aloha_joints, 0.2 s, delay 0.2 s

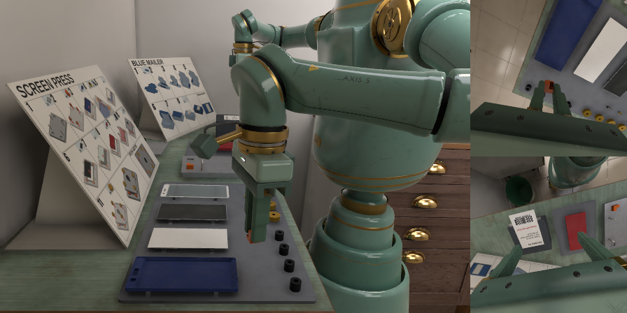R joints 79 75 -66 137 130 -119 102, 340 -300 182, 0 0 -100, 0 100 0, 110. L joints 5 73 -2 118 109 -114 -102, 365 434 81, 0 1 -100, 23 -97 -1, 17. Torso joints 303. Base. Camera 429 877 334, -6 -95 -31, -100 5 5
[0.079, 1.267, -0.041, 2.055, 1.896, -1.982, -1.780, 0.15, 1.375, 1.312, -1.158, 2.399, 2.277, -2.083, 1.777, 1.00, 0.303, 0.000, 0.000, 0.000]

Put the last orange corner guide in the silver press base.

[0.387, 1.194, -0.347, 2.104, 1.910, -2.070, -1.279, 0.11, 1.375, 1.313, -1.158, 2.400, 2.278, -2.082, 1.775, 1.00, 0.303, 0.000, 0.000, 0.000]
